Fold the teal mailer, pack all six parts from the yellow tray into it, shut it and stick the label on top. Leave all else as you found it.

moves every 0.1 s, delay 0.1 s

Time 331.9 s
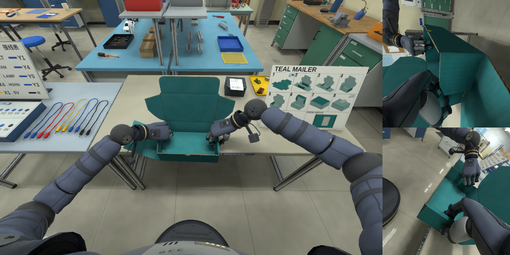C551 R531630336500600500400500504010t515536624i523560624m506561623r489543556l478542551e613583285 L472630353504568573400499506000t516463606i519450608m506455563r490457556l478458551e397609262 E502550

R501511499t500496501r501497508l501498506
R501500500500500500500t500497501r500498509l500499505 L500500501500500500500
R501500500r500499509
Rt500501500r500500507l500500502
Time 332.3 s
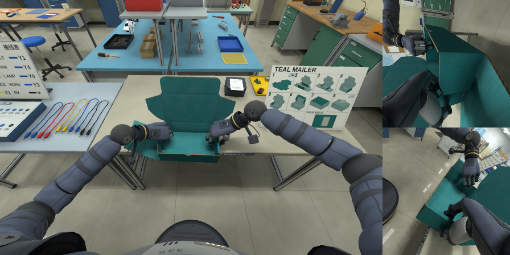C551 R531630336499600502400499504015t515531625i523561625m507561625r490540563l478540557e613583284 L472630353504568573400499507000t516463606i519450608m506455563r490457556l478458551e397609262 E502550

Rr500500507
Rr499501507
R501505500l501499501
R500512499497500499500
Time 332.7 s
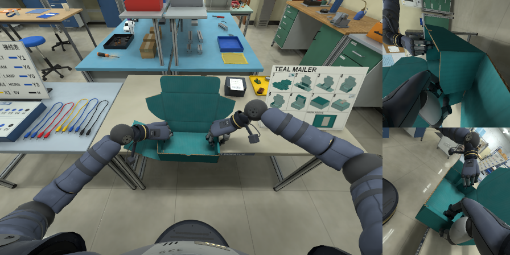C551 R531630337499600502400499504014t515532625i523561625m507561625r490539567l478540559e613583284 L472630353504568573400499506000t516463606i519450608m506455563r490457556l478458551e397609262 E502550

R500518498496500498500
R501515498
R502512498r500502507
R502511498
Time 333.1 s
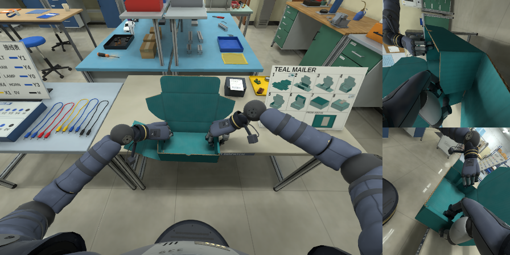C551 R531630337499600502400499505015t515532625i523561625m507561625r490540564l479539559e613583285 L472630353504568573400499506000t516463606i519450608m506455563r490457556l478458551e397609262 E502550

Rr500502508
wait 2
Rt500505499i500499500m500499500r500500503 Lt500488493i502511492
Rt502517494i499493497m499493497r500501500l500501499 Lt501500500i500501500
Rt503530487i498486495m499487494r500501498l500500498 Lt500502500i500499501
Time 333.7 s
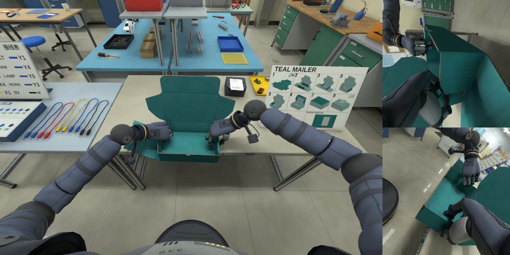C551 R531630337500600502400500505010t515534624i523559625m506559624r490541563l479539559e613583285 L472630353504568573400499506000t516464606i520450608m506455563r490457556l478458551e397609262 E502550

Rt505537481i498484493m499485492r500501498l501500497 Lt500503500i499497501
Ri498489495m499490495r500501498l501501497 Lt500504499i499496500
Rt505534483r500501498l501501497 Lt500507500i498489499m500501503r500501502l500501501
Rt504532484i498490496m499492496r500500498 Lt500513501i498483499m500502504r501504503l501503503
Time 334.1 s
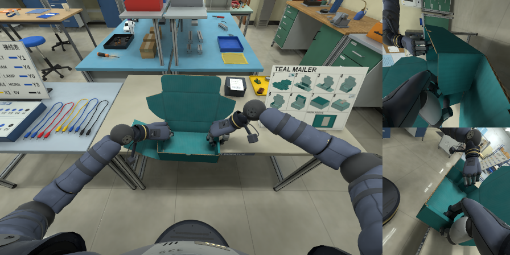C551 R531631337501600501400501504004t515536623i522555623m505555622r490544560l479540555e612583285 L472630353504568573400498506004t516469606i518444609m506455563r490457556l478458551e397609262 E502550

Rt504529487i499491497m500492497l500500498 Lt499516504i498478499m500501507r500501505l500501504
Rt503526488i500491497m500493497r500500498l500500498 Lt498517512i497476511m500501507r500501504l501501503
Rt503524490i499492497m500494498l500500498 Lt499515515i498482513m500500506r500499505l500499504
Rt503521492i499493498m500495498r500500498l500501498 Lt499507508m500500504l501501504
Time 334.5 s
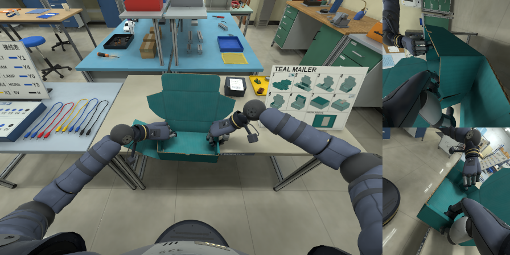C551 R531631337500600500400500504004t515537623i523555624m506555623r490544557l479540553e612583285 L472630353504568573400498506039t515490618i515414619m506457572r490459562l478460556e397609262 E502550

Rt502519493i499494498m500496499r500499498 Lt498503502r500499503l501501504
Rt502518494i500495498m500497499 L500496500t498501499r500500502
Rt502517494l500501499 L500487500t500501500l500500501
L500477501t502501500r500501501
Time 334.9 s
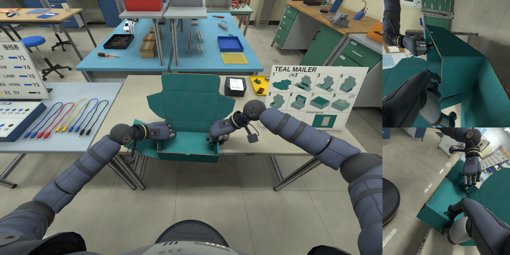C551 R531631337500600500400500505005t515536624i523556624m506556623r490544556l478541551e612583285 L472628353504568573400498506043t513493620i515412621m506457574r490459565l479461559e397608263 E502550

Ri499495498 L500469501
Rt502520493i499494498m500495498 L497465501495499500500
Rt503522491i498493497 L491463500486498499500
Ri498492497m500494497 L480466496478497497500
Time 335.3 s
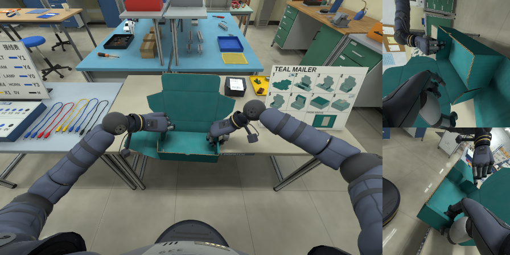C551 R531631337500600500400500504005t515536624i523556624m506556623r490544556l478542551e612583285 L470612352503577564400500505044t515493620i515412621m506457574r490460566l479461560e395603270 E502550

L466473491474496494500
Rt503522491 L456479487473496492500e481479499
Rt503523491 L450482486474496491500
L448484485474496490500
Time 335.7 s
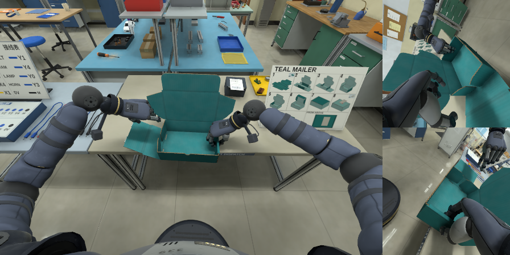C551 R531631337500600500400500504004t515536624i522556624m506556623r490544556l478542551e612583285 L451603345511594531401513496044t515493620i515412621m506457574r490460566l479461560e387593271 E502550

L447488484474496489500
Rt503522491 L448500487479496485500
L451518491486497480500
Rt503521492i499493497m499495498 L456534496494497477500
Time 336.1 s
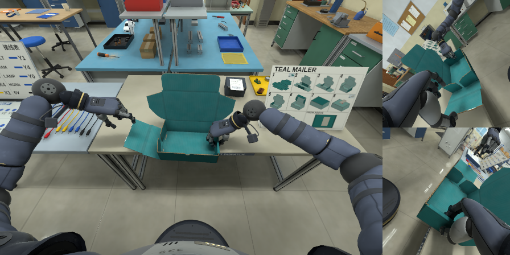C551 R531631337500600500400500504004t515536624i522556624m506556623r490544556l478542551e612583285 L433604339530595508406531487044t515493620i515412621m506457574r490460566l479461560e380590263 E502550

L460544499500497476500
L463549501503497475500
L466551501504497475500
L476541501503497481500
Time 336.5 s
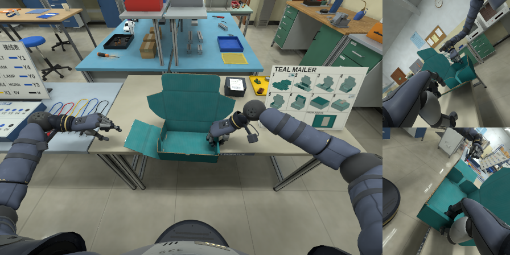C551 R531631337500600500400500504004t515536624i522556623m506556623r490544556l478542551e612583285 L418621339562577513424564485044t515493620i515412621m506457574r490460566l479461560e387600257 E502550

L490522501501499491500
hold
hold
hold
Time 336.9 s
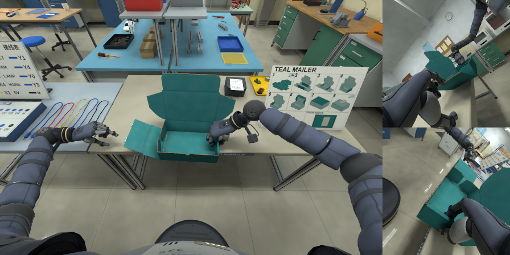C551 R531631337500600500400500504005t515536624i522556623m506556623r490544556l478542551e612583285 L415626339568572515430570485044t515493620i515412621m506457574r490460566l479461560e389603259 E502550

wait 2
L501501500
hold
L500501500
hold
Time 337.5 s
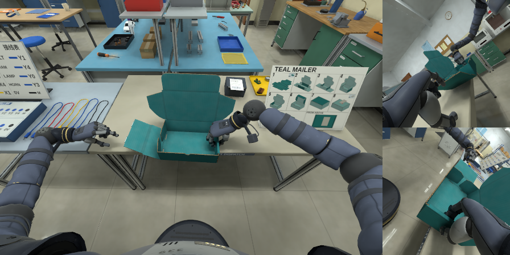C551 R531631337500600500400500504005t515536624i522556623m506556623r490544556l478542551e612583285 L416627338568572514430570485044t515493620i515412621m506457574r490460566l479461560e389603258 E502550

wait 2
Lt500502501i501498501m500500504
Lt500507503i503493503m499495522
Lt502514503i505489504m498473543
Rt503522491i499492497m500494497 Lt499515502i506486502m499448544
Lt501510500i506491500m500446525
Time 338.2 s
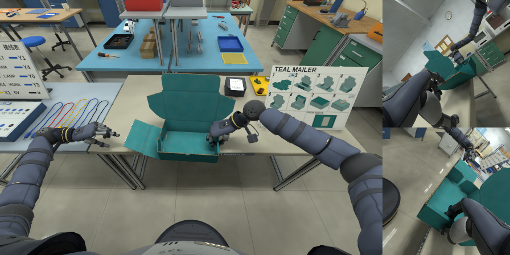C551 R531631337500600500400500504004t515536624i522556623m506556623r490544556l478542551e612583285 L416627338568572514430570485068t516505623i519401625m504442610r490460566l479461560e389603258 E502550

Lt499505499i504495499m502466506
Lm502484500
hold
hold
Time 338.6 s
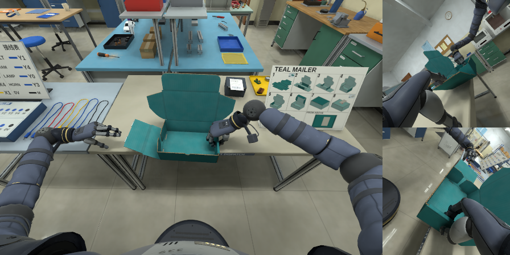C551 R531631337500600500400500504004t515536624i522556623m506556623r490544556l478542551e612583285 L416627338568572514430570485096t515512623i524394624m507394626r490460566l479461560e389603258 E502550

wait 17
Lt500488502i500510502m500507500
Lt500482502i500516502m500512500
Li500514501m500511500
Lt500496500i500509500m500511500
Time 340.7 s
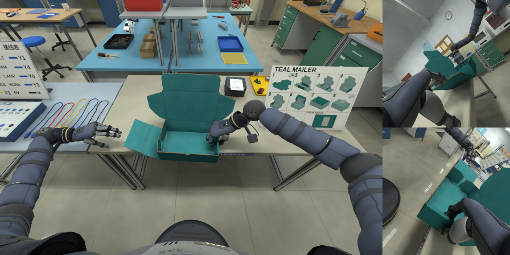C551 R531631337500600500400500504004t515536623i522556623m506556623r490544556l478542551e612583285 L416627338568572514430570485079t515499625i524407626m507403626r490460566l479461560e389603258 E502550

Lt500497500i500502500m500505500
Li500502500m500505500
Lt500493500
Lt500500499i500499500
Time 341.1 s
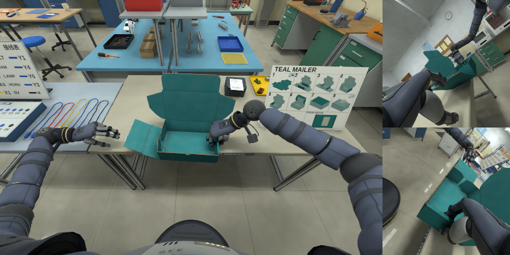C551 R531631337500600500400500504004t515536623i522556623m506556623r490544556l478542551e612583285 L416627338568572514430570485065t515492625i524412626m507412626r490460566l479461560e389603258 E502550

Lt500493500i500502500m500504500
Lt500502500i500501500m500501500
L501503503499500503500i500501499
L504509508497501512500
L511513510497502517500
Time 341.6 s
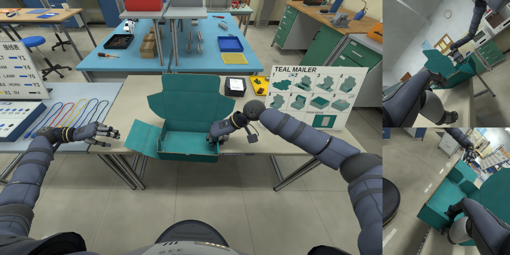C551 R531631337500600500400500504004t515536623i522556623m506556623r490544556l478542551e612583285 L416629340563577512425564484065t515493625i524413625m507413626r490460566l479461560e389602260 E502550

L521512507498501512500
R501508498 L525507503499500502500
L522498500502500489500
Ri499491497m499494498 L518488500504500482500
